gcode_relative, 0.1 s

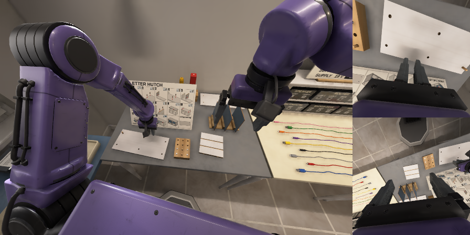R 347 -95 431, 0 0 -100, 0 100 0, 94. L 435 250 83, 0 1 -100, -15 99 1, 18. Base. Head 14 52. Camera 123 18 689, 60 15 -79, 24 -97 0

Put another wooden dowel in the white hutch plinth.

T2 G91 G1 X2.0 Y-19.7 Z0.5
